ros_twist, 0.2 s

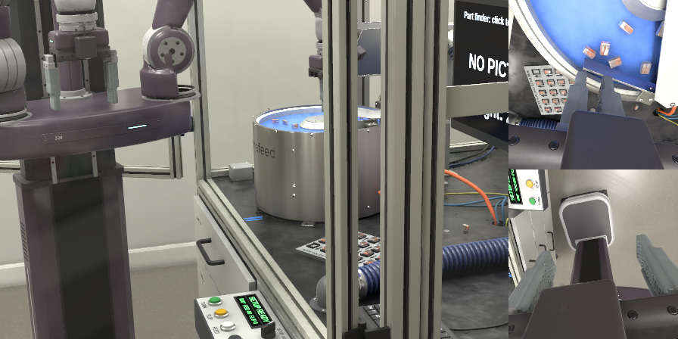R 337 -93 402, 0 0 -100, 0 -100 0, 94. L 158 553 279, 1 -1 -100, -1 100 -1, 16. Base. Camera 1789 -535 673, -85 46 -27, 48 88 -4

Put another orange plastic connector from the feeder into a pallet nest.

right_twist: {linear: {x: -0.002, y: 0.000, z: 0.001}, angular: {x: 0.00, y: 0.00, z: 0.00}}
right_gripper: {position: 0.094}
left_twist: {linear: {x: -0.109, y: 0.033, z: -0.064}, angular: {x: 0.04, y: 0.02, z: 0.30}}
left_gripper: {position: 0.016}
cmd_vel: {linear: {x: 0.000, y: 0.000}, angular: {z: 0.00}}
